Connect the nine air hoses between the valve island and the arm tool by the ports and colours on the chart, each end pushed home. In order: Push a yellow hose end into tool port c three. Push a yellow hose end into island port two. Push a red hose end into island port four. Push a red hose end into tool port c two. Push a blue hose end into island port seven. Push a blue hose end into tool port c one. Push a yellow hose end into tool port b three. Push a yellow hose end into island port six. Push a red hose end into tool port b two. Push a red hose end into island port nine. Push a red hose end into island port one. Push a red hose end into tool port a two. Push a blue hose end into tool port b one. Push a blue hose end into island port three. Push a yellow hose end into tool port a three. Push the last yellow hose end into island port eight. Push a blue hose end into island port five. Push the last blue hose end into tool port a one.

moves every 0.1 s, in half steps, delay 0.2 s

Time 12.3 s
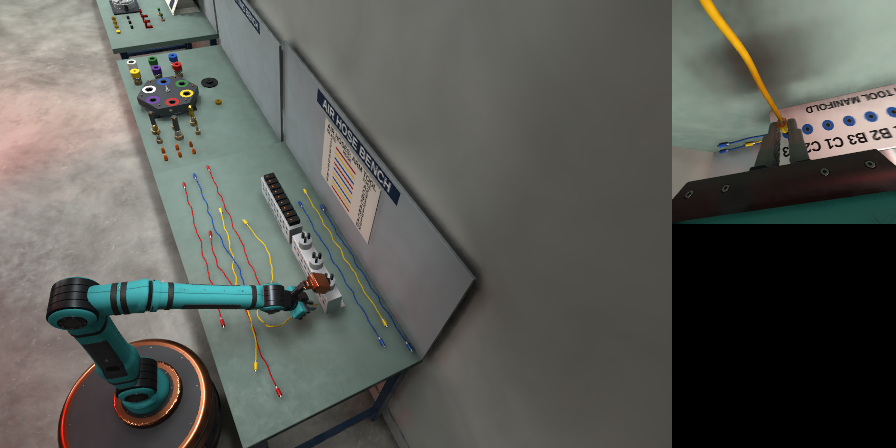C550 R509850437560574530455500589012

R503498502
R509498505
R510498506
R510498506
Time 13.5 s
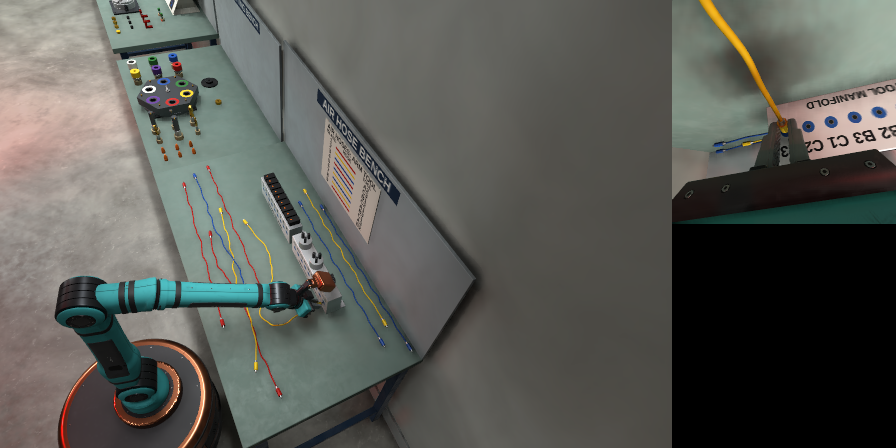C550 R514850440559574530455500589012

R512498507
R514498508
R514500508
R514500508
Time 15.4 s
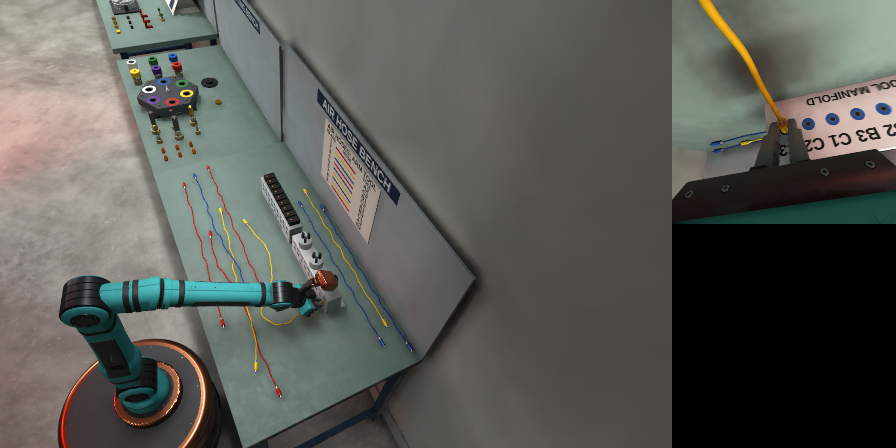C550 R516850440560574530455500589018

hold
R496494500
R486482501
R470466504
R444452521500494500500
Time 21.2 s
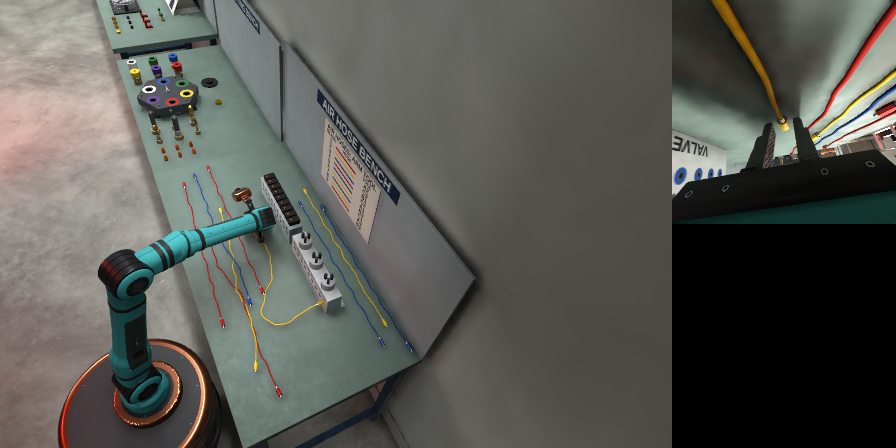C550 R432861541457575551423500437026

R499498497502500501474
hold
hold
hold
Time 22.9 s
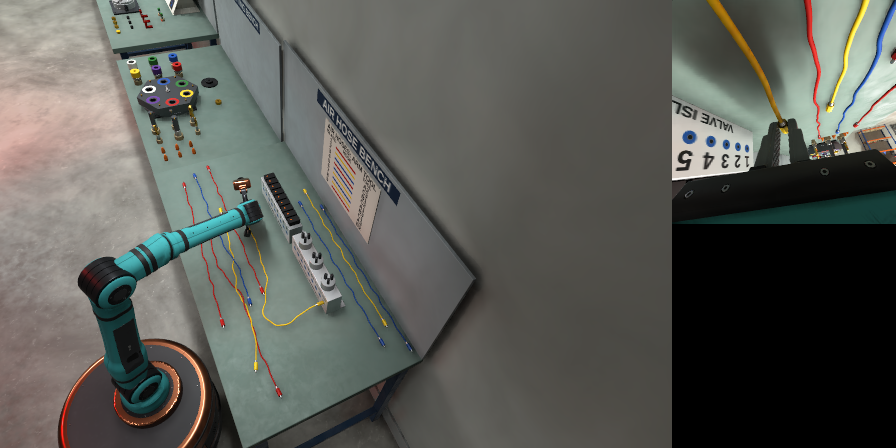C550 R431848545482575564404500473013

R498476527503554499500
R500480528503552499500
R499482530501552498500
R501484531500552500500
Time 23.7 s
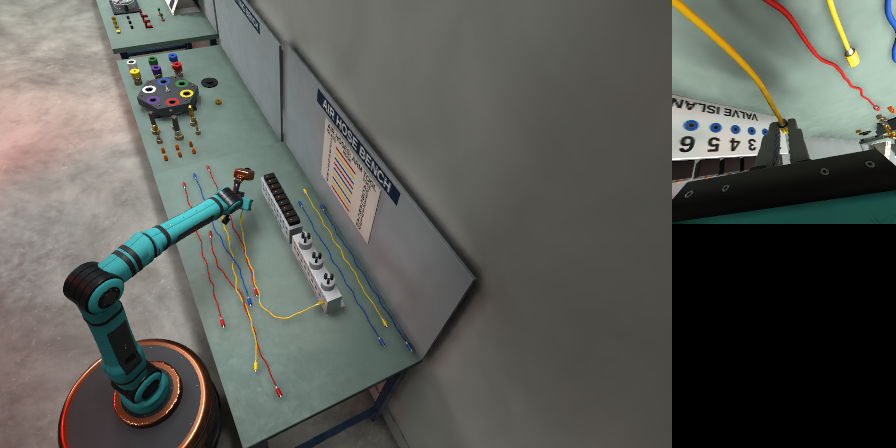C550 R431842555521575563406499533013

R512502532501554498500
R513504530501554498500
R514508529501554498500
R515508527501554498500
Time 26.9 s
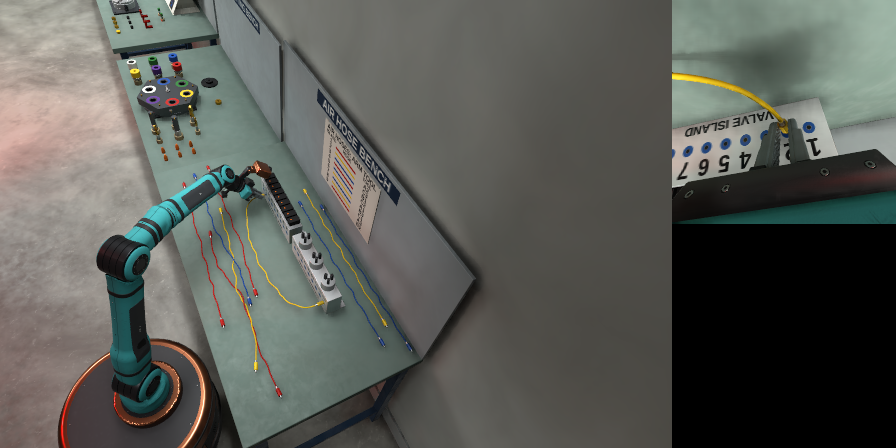C550 R446851573560575530455500589013

R514496504
R516496505
R516496505
R518496506
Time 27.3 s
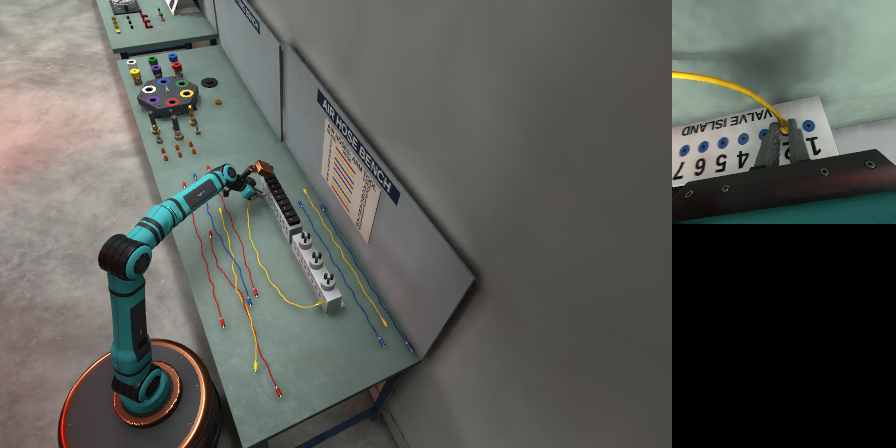C550 R447850573559575529455500589013

R516496505
R516496505
R499496497501500498500
hold
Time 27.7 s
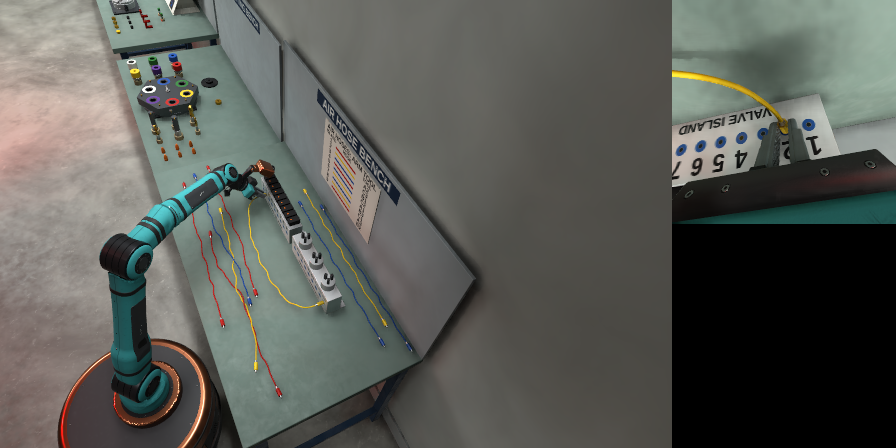C550 R448850574559576529455500589013

hold
R502496497
hold
hold
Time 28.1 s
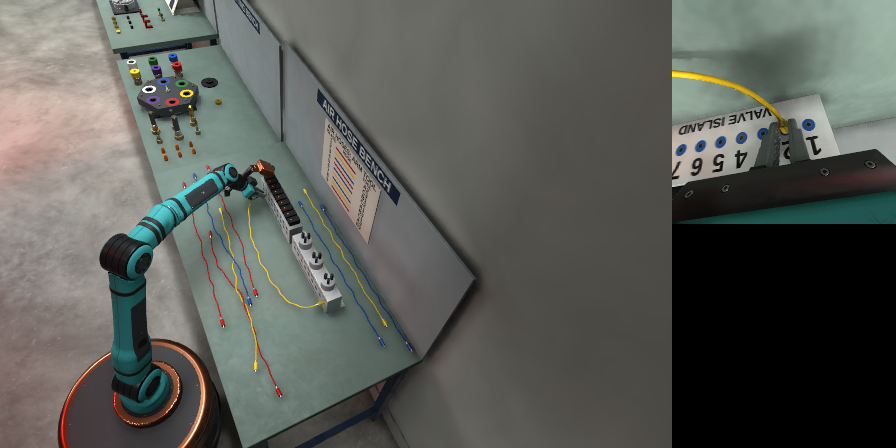C550 R448850574559575529455500589013

R502496497504500498500
R500496496
hold
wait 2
R500494496500502500514
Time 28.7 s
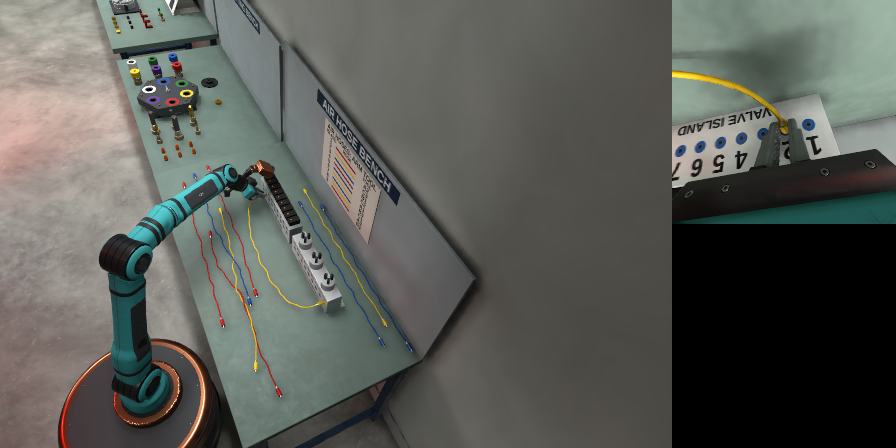C550 R448851574559574531455499589013

R500494496500502500508
hold
R499498497
R492490498
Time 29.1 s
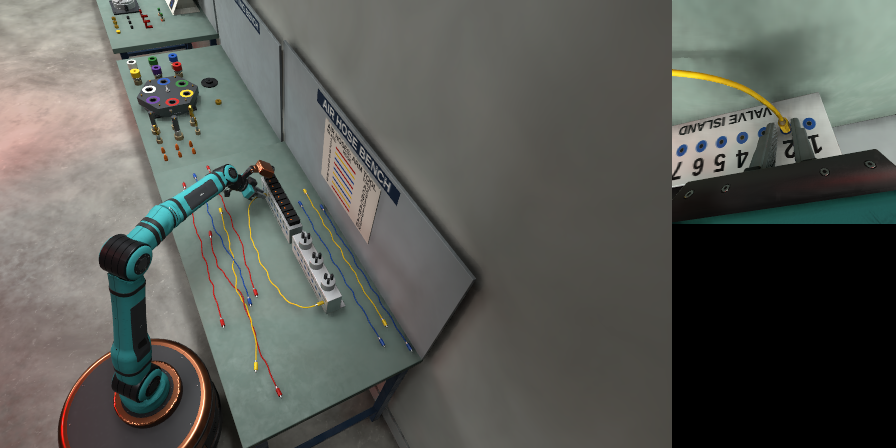C550 R448850573560574530455499589021

R480476495
R458460501500494500500
R435448513500484500504
R421450526500472500500
R416458535500460500500
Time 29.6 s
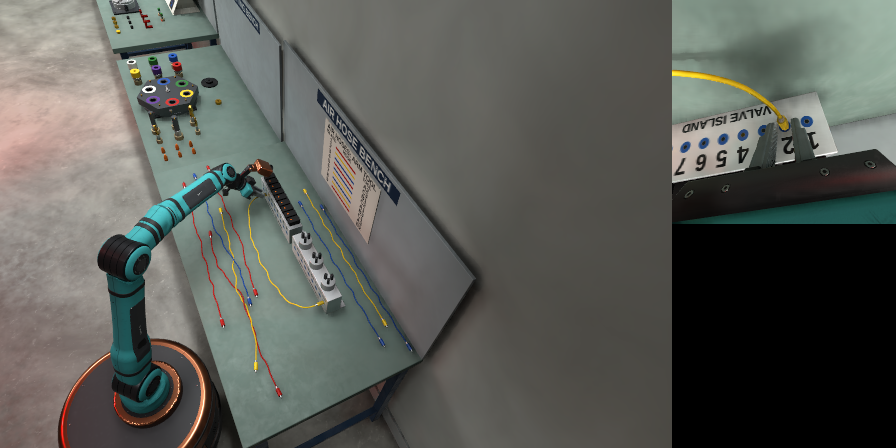C550 R443846574559574532453500588022

R418470538500452500500
R419478541500448500500
R421486545502446501500
R425488547502446501500
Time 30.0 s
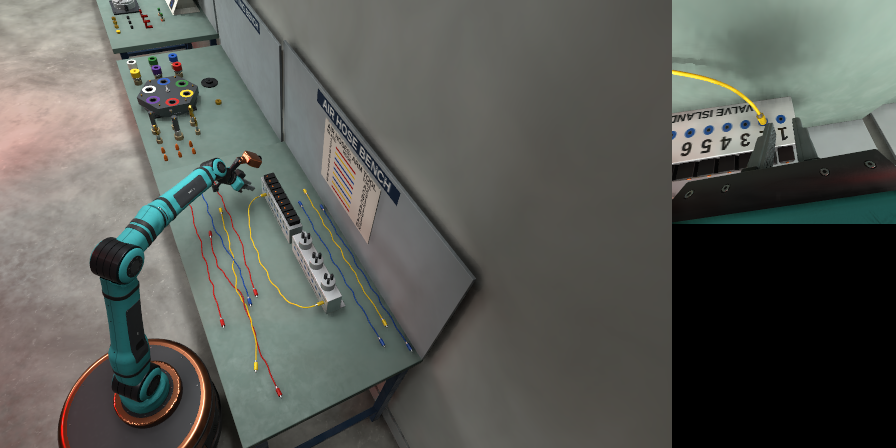C550 R432841579552575542437500578025

R425490549502446501500
R425492549502446501500
R424496551502446501500
R426498552502446501500
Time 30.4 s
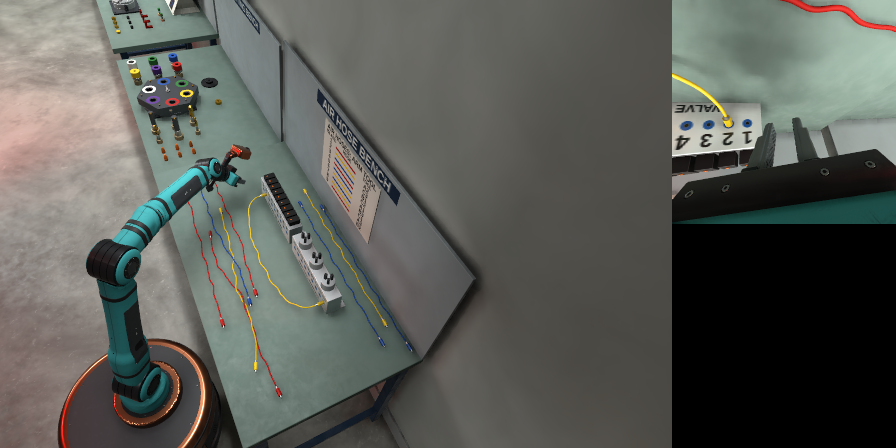C550 R419840587536575556416500554025

R427500555502446501504
R429502556502446501500
R428504558502446501500
R429506556502446501500
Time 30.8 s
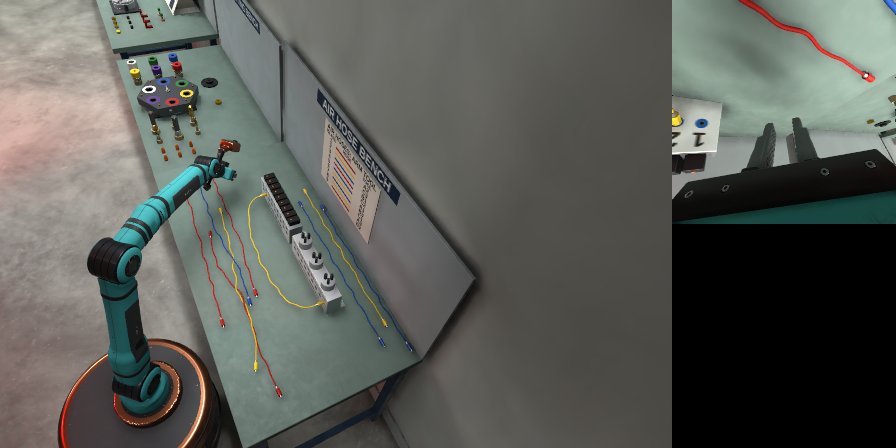C550 R409840595521575563405500532029

R426506557502444501500
R426508557502444501500
R428512558502444501500
R429512556502446501503
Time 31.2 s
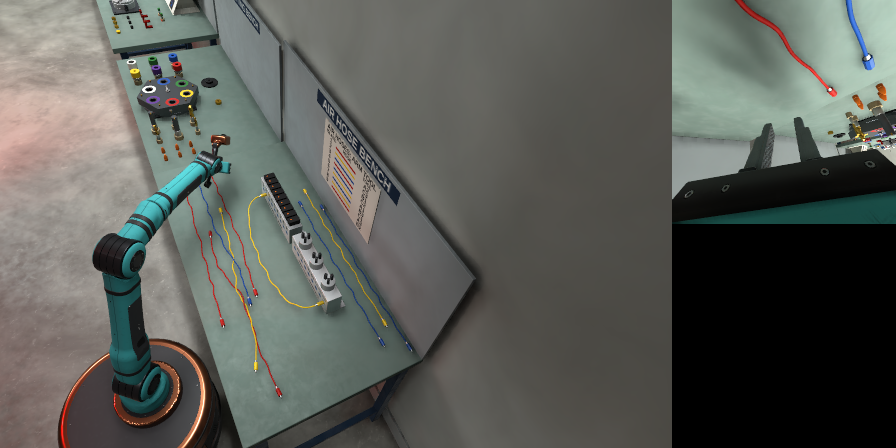C550 R397841603503575567400501503029

R431516555501446503500
R433516556501448503494
R437522554501454503500
R442524549502464501500
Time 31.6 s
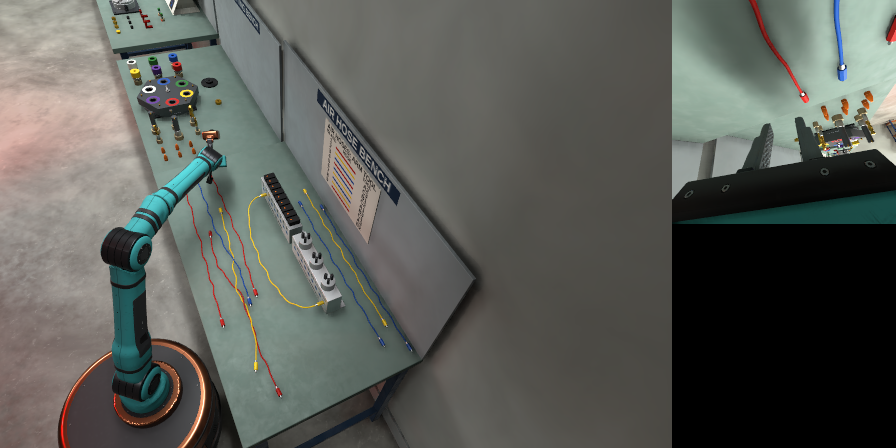C550 R387844612484575565403501475032

R451526541502476501500
R465522528
R479518516
R492512507
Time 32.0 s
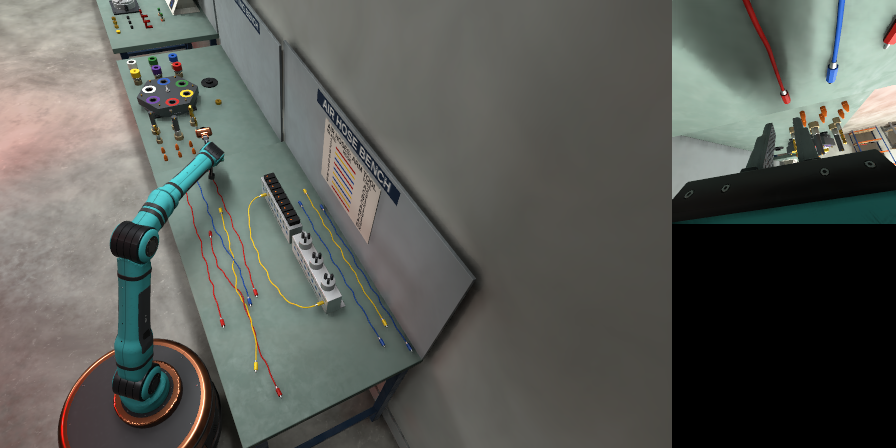C550 R377848621471574560410500456026

R496506502
R498502499
hold
hold
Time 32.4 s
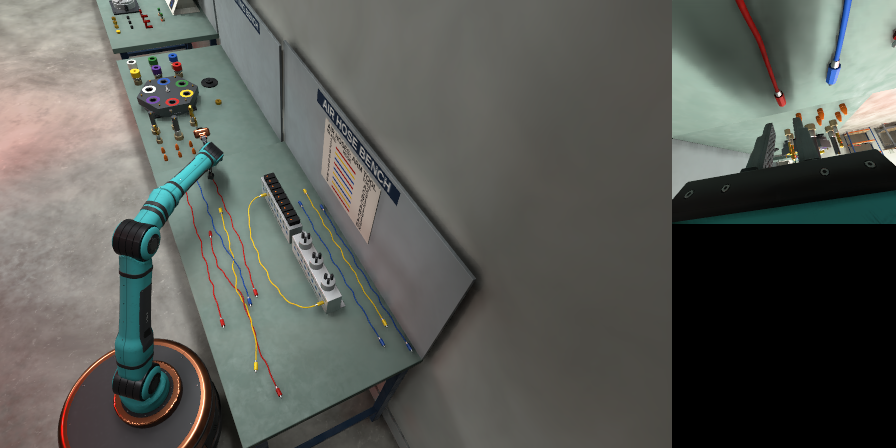C550 R376850622470574560410500456026

hold
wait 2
R499512497
R498528499
R498540499
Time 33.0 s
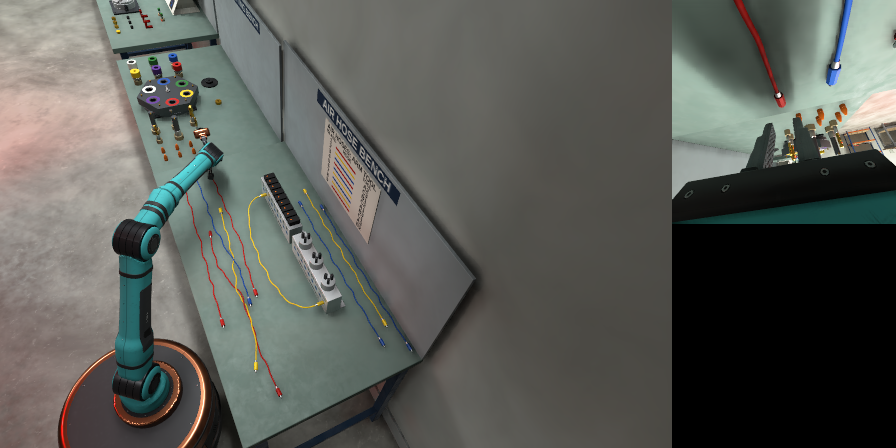C550 R376851622470574560410500456026

R498542499
R499536497500498500500
R500528496
R499522497
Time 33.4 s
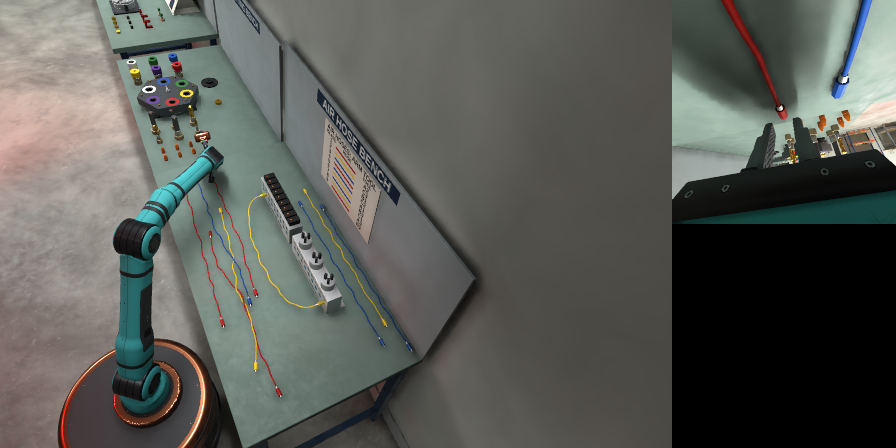C550 R376857622470574560410500456026

R501514498
R501508498
hold
hold
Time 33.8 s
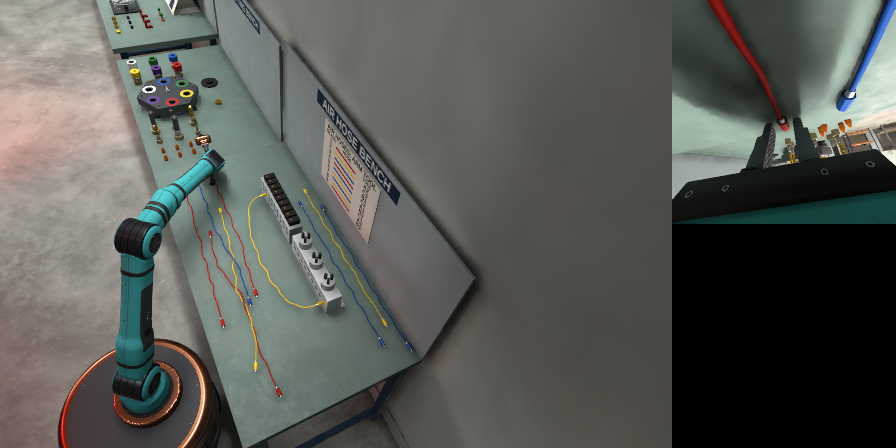C550 R376861622470574560411500455026

R499496497500500500474
hold
hold
hold
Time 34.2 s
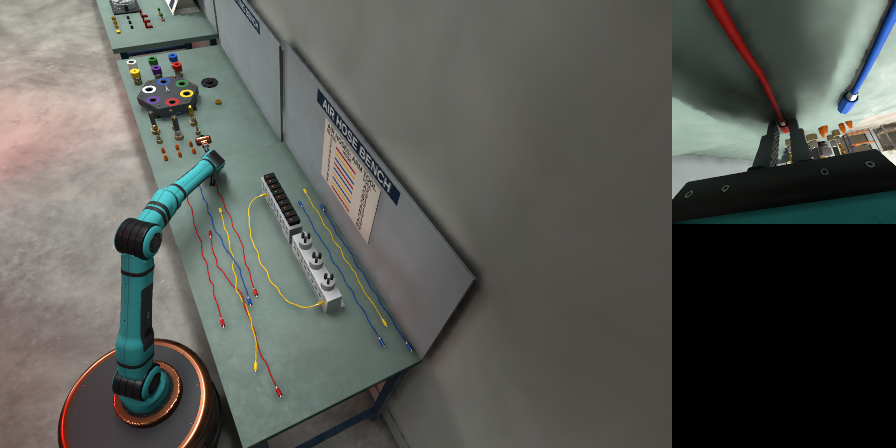C550 R376861622470574560411500455012

R499494497
R503482495
R507464488500502500500
R520440473500508500500
R533422454500516500500
R546418441500528500500
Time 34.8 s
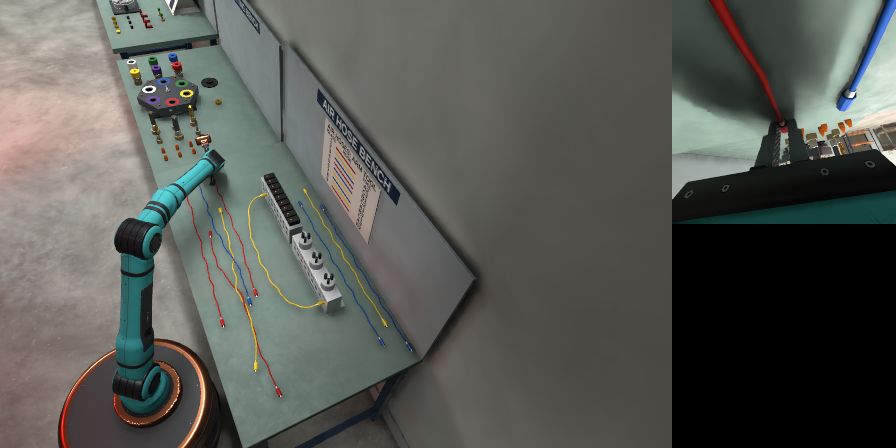C550 R377859622470574560411500455012

R552426433500538500500
R557440429500546500500
R561450426501550498500
R563458423499552497500
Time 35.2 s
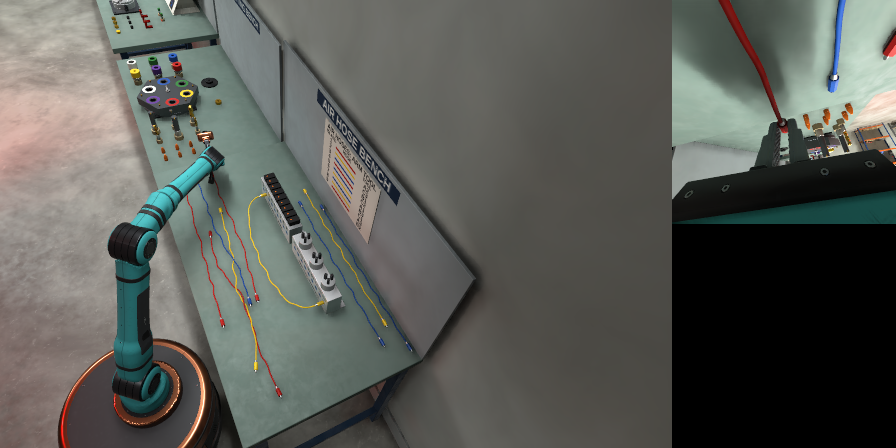C550 R384846612481574564404499472012

R564464421499552497500
R565472420499552497500
R565476420501552498500
R566480421500552500500
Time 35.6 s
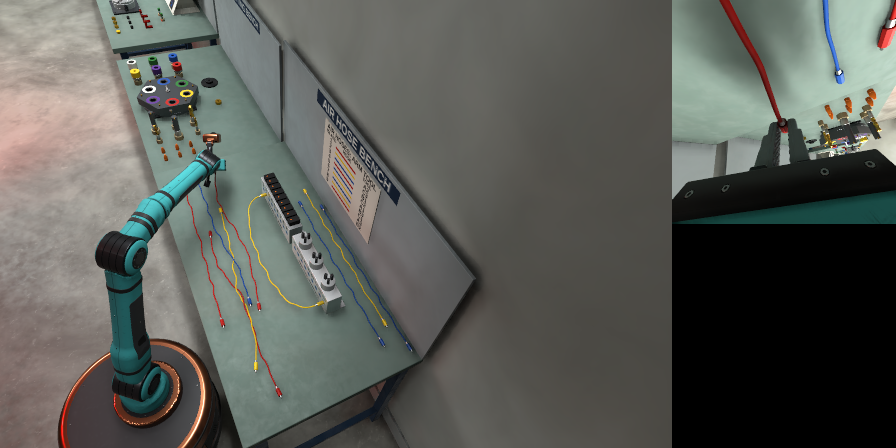C550 R394841600499574567400500499012

R569484420500550500500
R571488421498550499500
R571492421499552497500
R573494422499552497500
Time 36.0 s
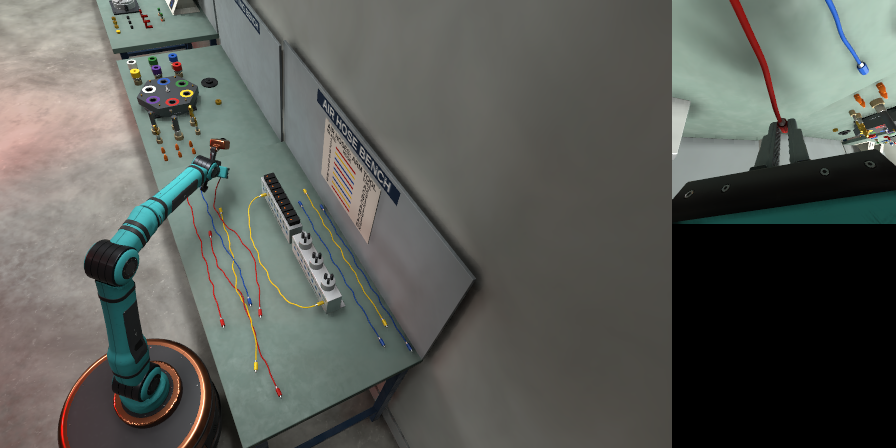C550 R403839590515574565403499523012

R573496422499552497500
R574500423500552500500
R574502423500552500500
R575506426500552500500
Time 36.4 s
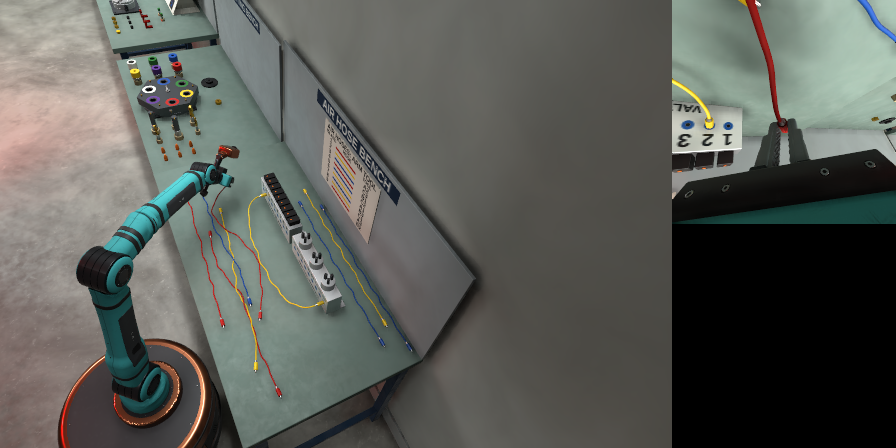C550 R414838578532574559412500548012

R579510428498552499500
R579514430498552499500
R580518433498552499500
R578522441499548497500
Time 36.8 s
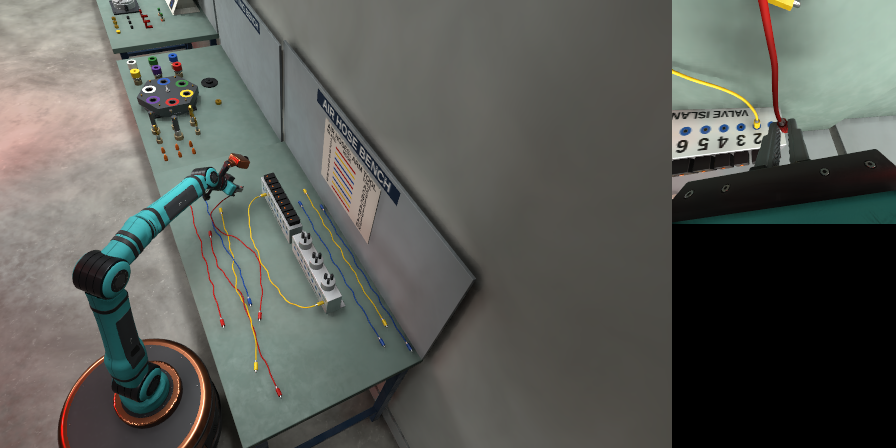C550 R426840567546574548429499570012

R577524447499544497500
R572528459498534499500
R566528466498522499500
R559530478498512499500
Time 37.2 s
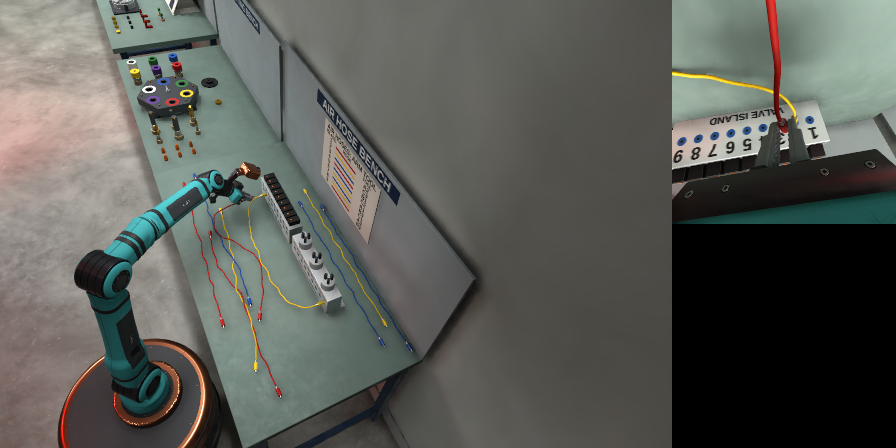C550 R440844558558574534450499587012

R550528485
R538522494
R529518498
R518510501
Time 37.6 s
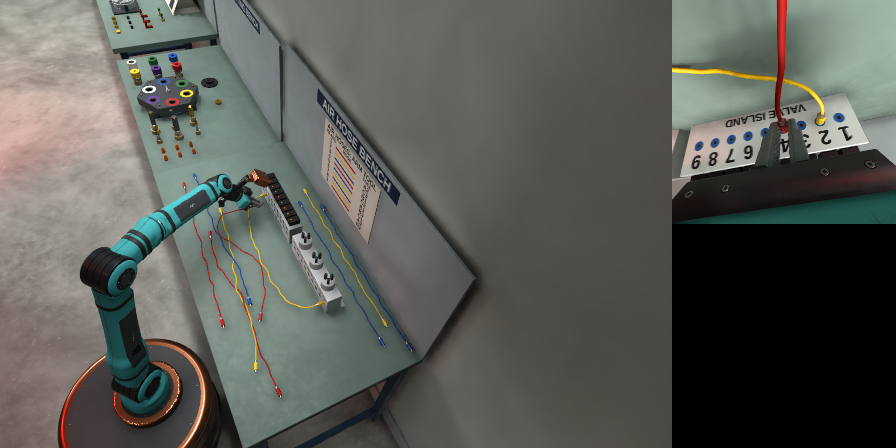C550 R447848556560574530455500589012

R511506502
hold
hold
hold
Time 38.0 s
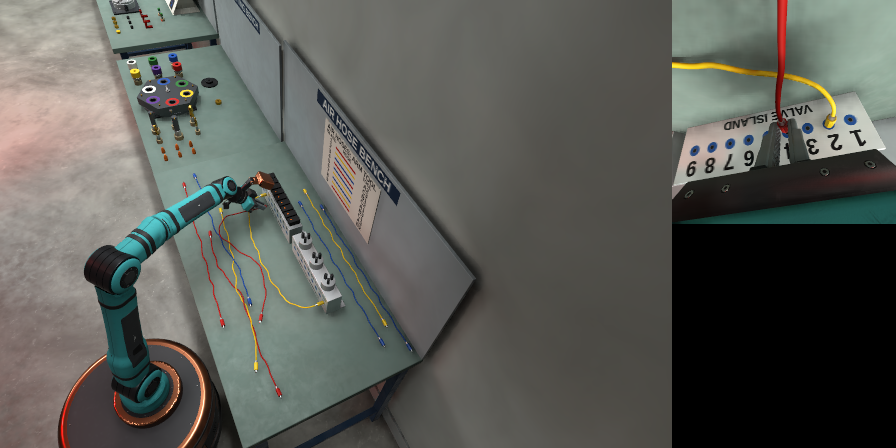C550 R450850556560574530455500589012

hold
R499498497
hold
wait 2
R503496499
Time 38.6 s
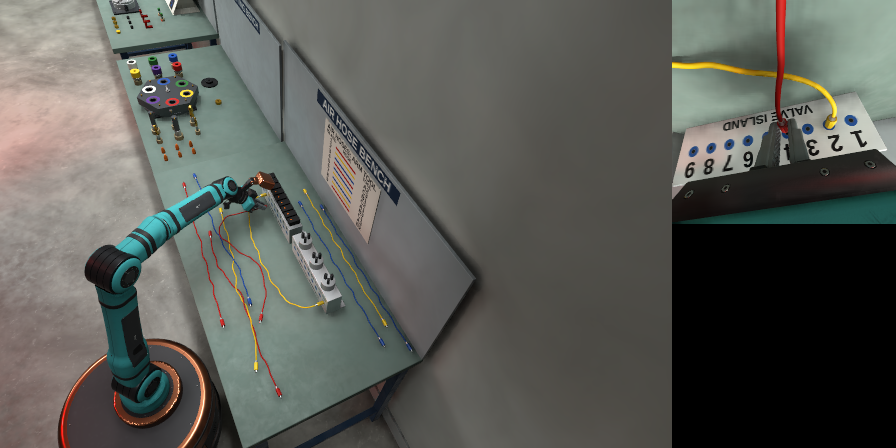C550 R450850556560574530455500589012

R506496501
R511496502
R512496503
R512496503
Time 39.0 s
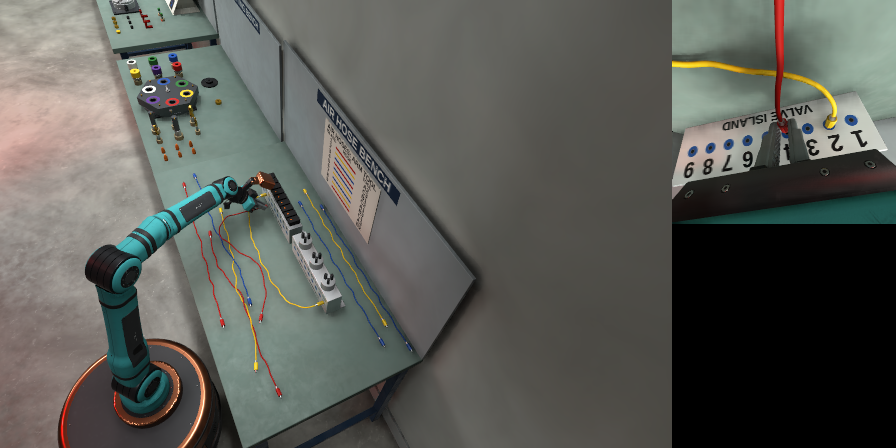C550 R451850557560574530455500589012

R512496503
R512496503
R514496504
R514496504
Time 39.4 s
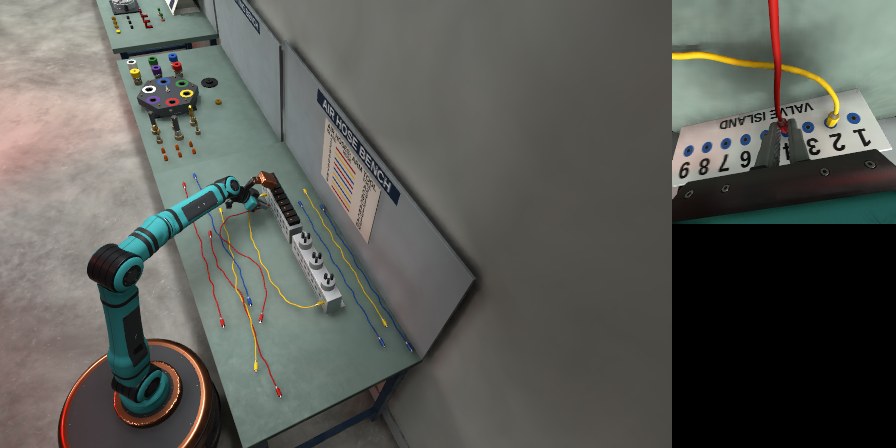C550 R453850557560574530455500589012

R514496504
R514496504
R514496504
R514498504
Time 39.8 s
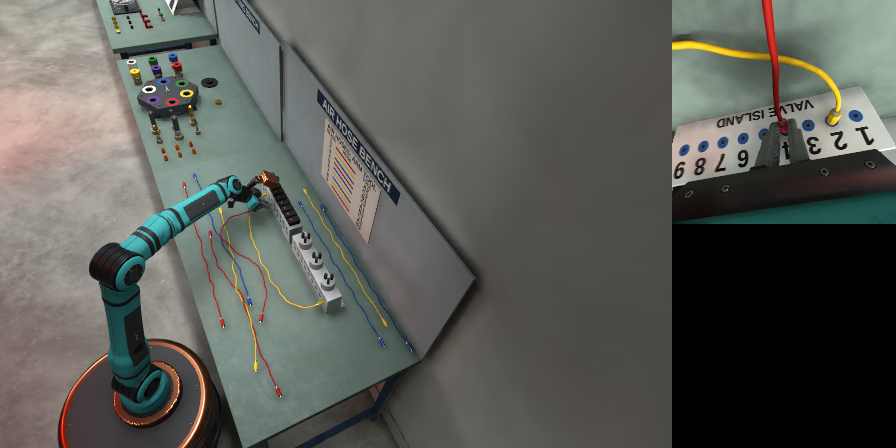C550 R455850558559575530455500589012

R515498506
R515498506
R515496506
R515496506
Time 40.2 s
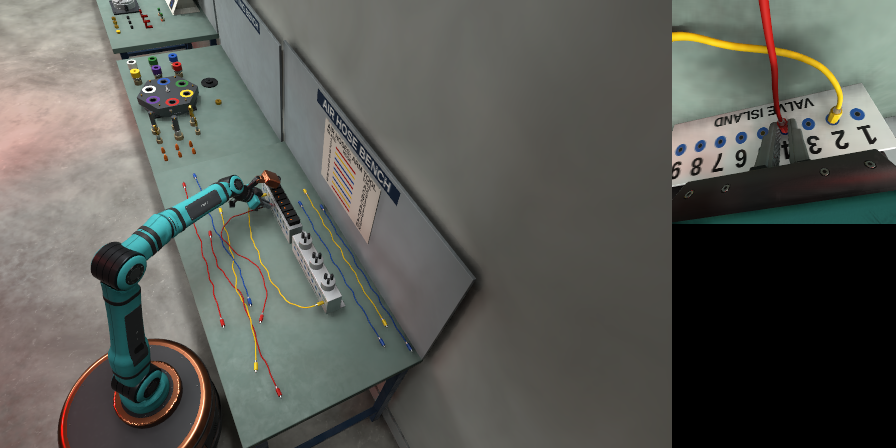C550 R456850559559575530455500589012

R501498498501500498500
hold
hold
hold
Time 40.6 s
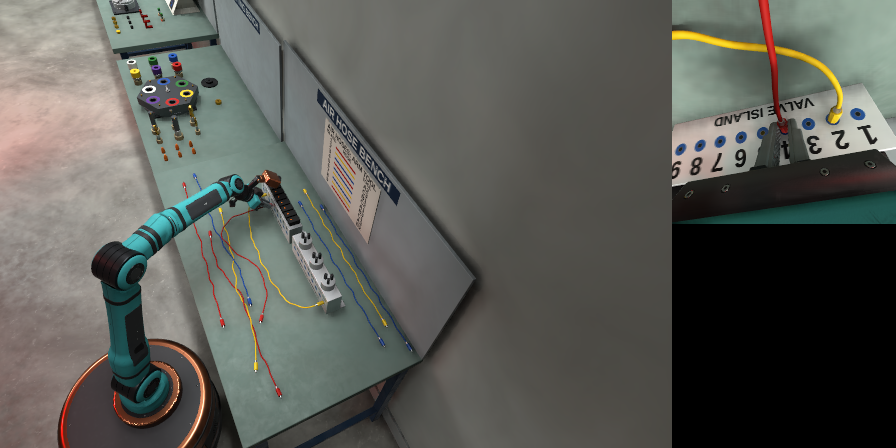C550 R456850559559575530455500589012

hold
hold
R499496497
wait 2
R498498496503500499514
R498498496503500499509
hold
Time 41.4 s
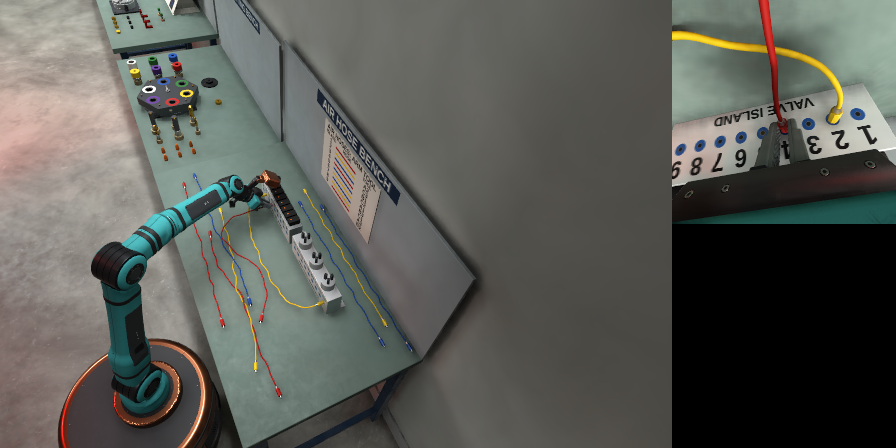C550 R456850559559575530455500589022

R499498497500500500500
R495490493
R488476484
R481458461500504500500
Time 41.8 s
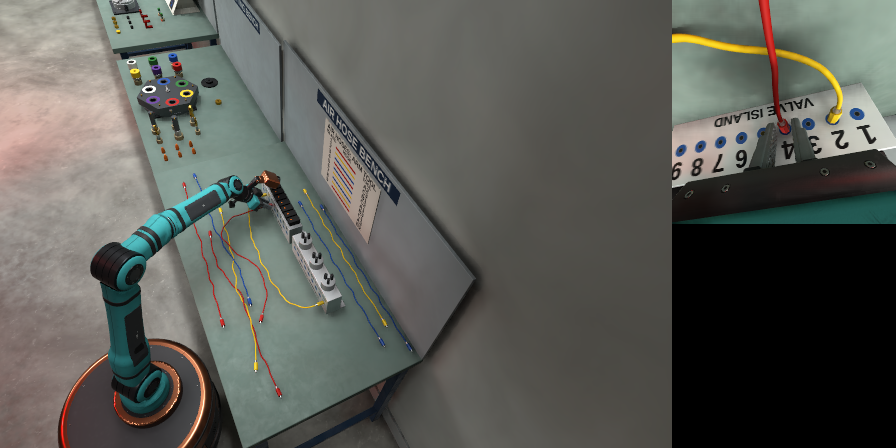C550 R456850558560574530455500589021

R474446432500510500500
R475446407500522500504
R479452396500534500500
R486464395500544500497
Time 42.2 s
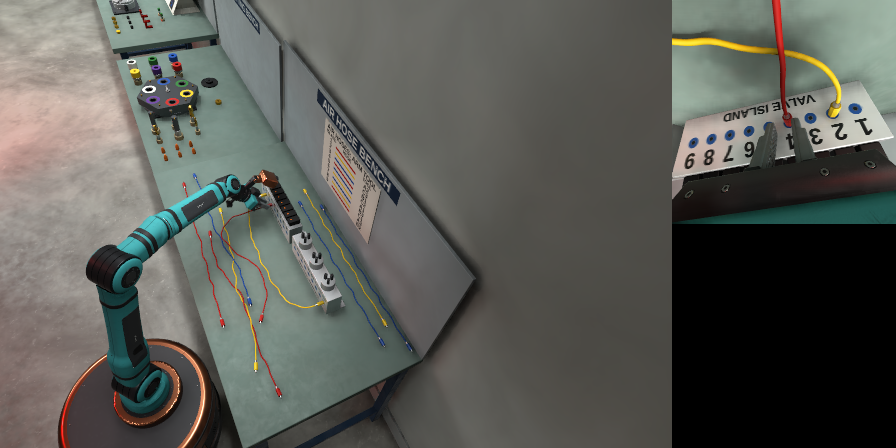C550 R452844551561574528459500591025

R494474398500550500500
R498480400500552500500
R500484401500552500500
R501486399498552499500
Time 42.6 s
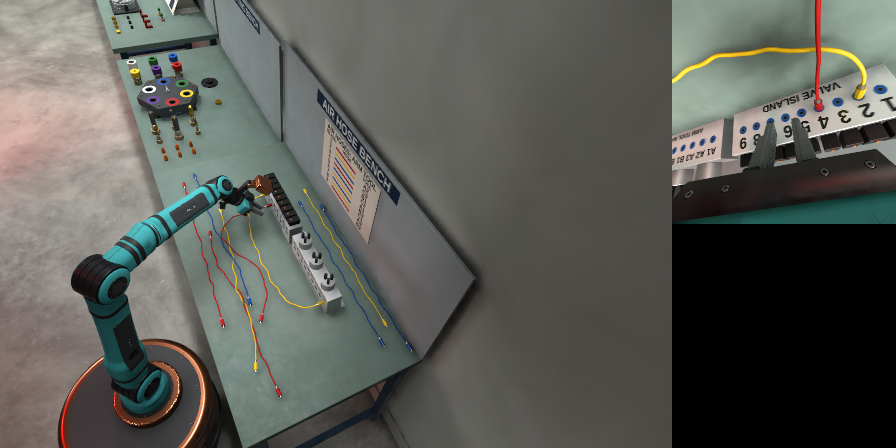C550 R451840537565574515478499598022

R501490399498554499500
R503492398497554501504
R505492399499554502500
R508494398500554500500
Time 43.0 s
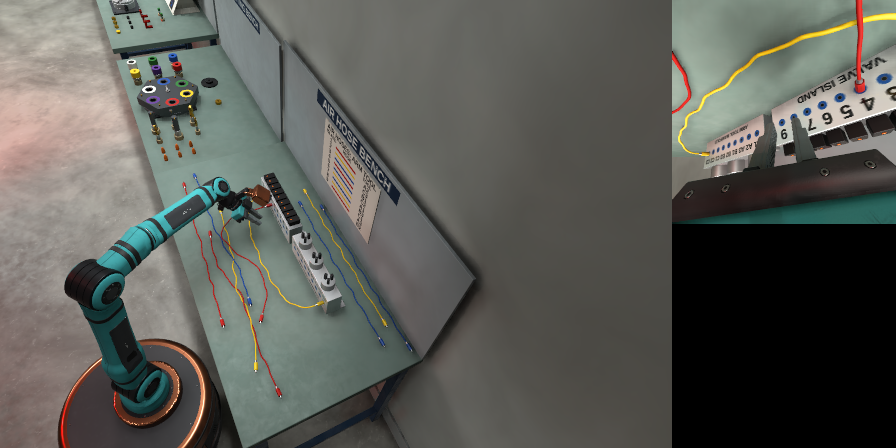C550 R451838522567574497506499600022

R508496398498552499500
R508500398498552499500
R509502399497552501500
R509502399499554502503
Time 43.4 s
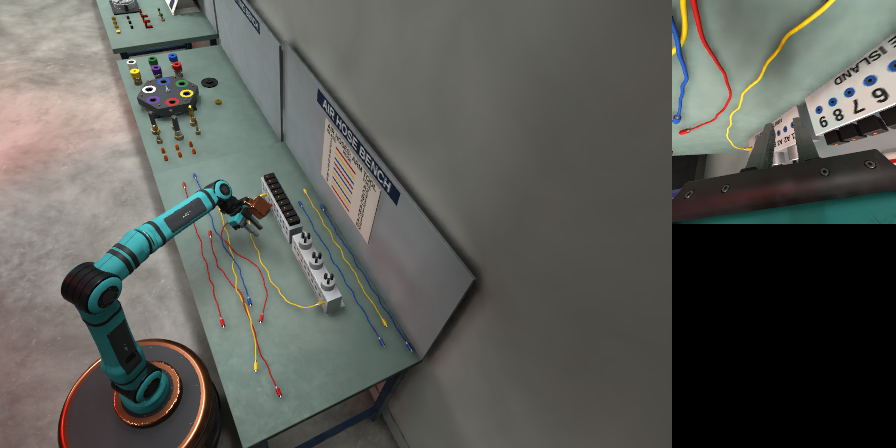C550 R452837505563574477536499593026

R509502399499554502500
R509502399500554500500
R509504399498552499500
R511504400498554499503
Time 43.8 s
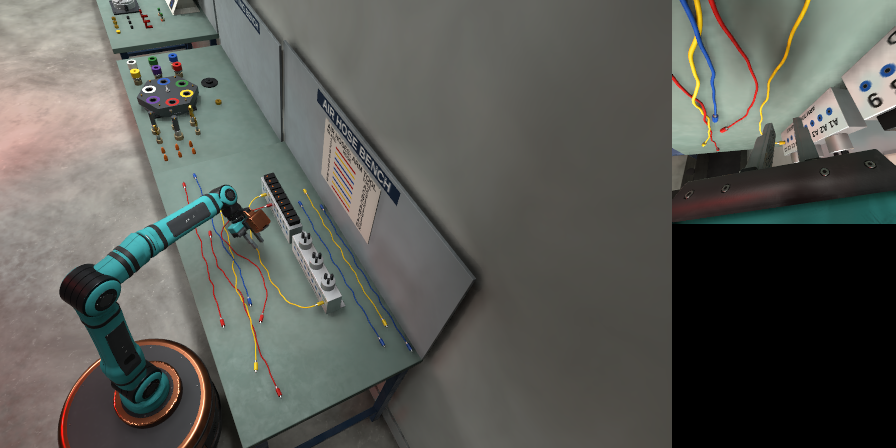C550 R454838491554575462558499582026

R510506402497554501497
R510508402499554502500
R511508400499552502500
R509508399499552502500
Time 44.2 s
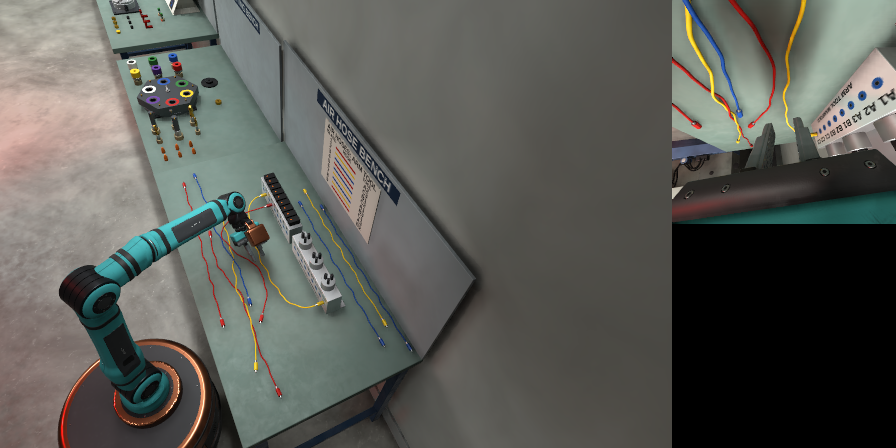C550 R456839474540575447580499559026

R510508398498552499500
R509510399498552499500
R508512401498552499500
R508514401499552502500
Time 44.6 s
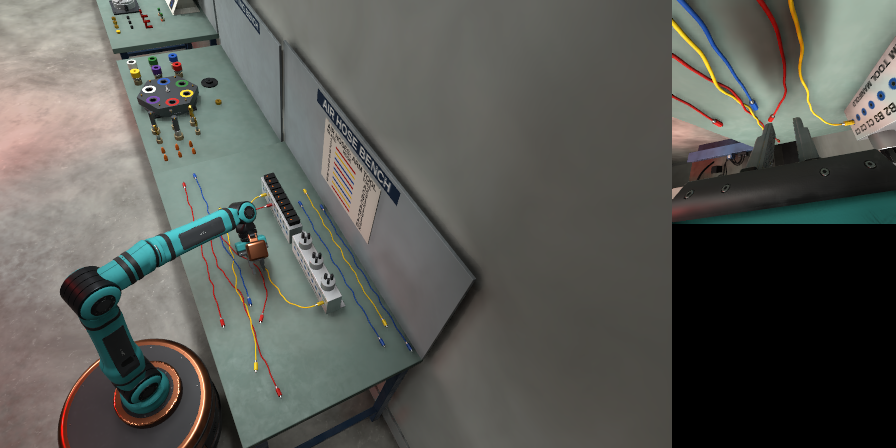C550 R457841459524575438594499535026

R510516402499554502500
R513518401499552502500
R514522400500548500500
R514526404500540500500
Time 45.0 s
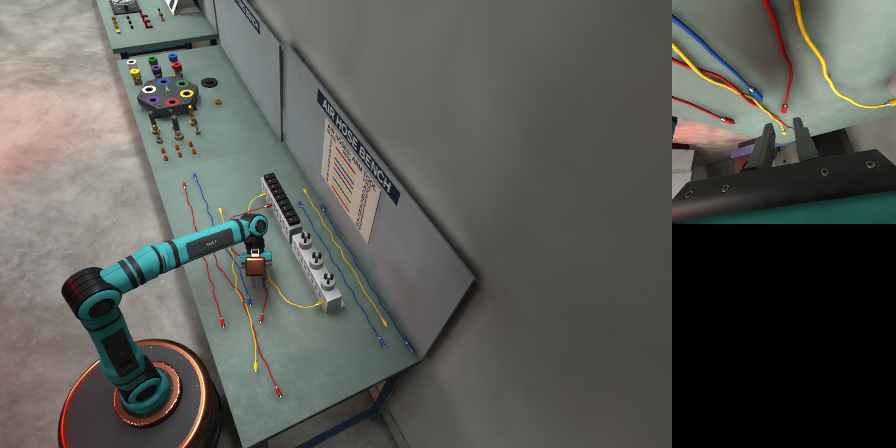C550 R459843446508575434599500511026

R510528414498528499500
R507526435
R504522456
R501518475500502500500
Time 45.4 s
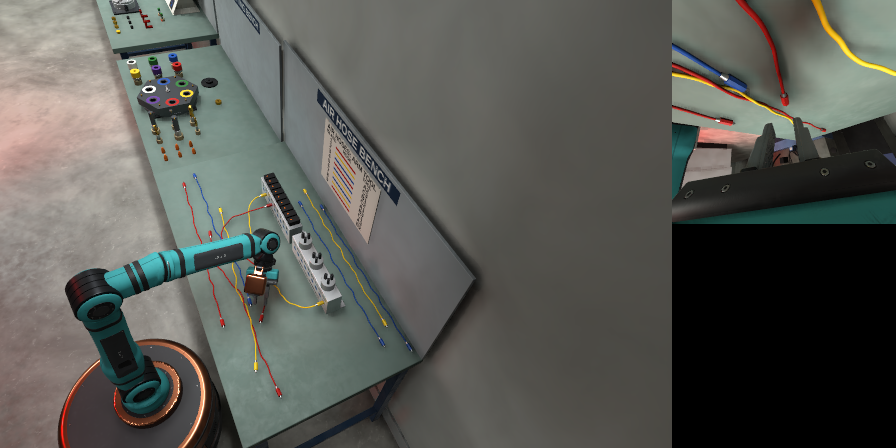C550 R461848431494575434600500490026

hold
R499506495
hold
hold
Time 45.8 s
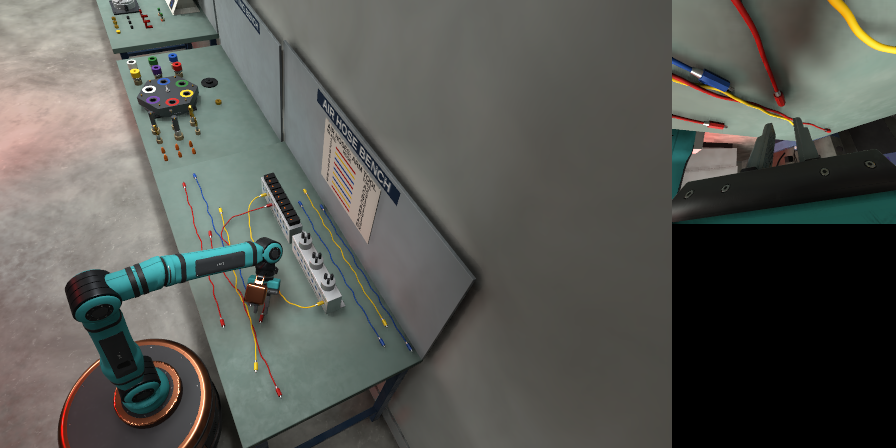C550 R462851427493575434599500489026

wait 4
R497498501
hold
hold
R499514502
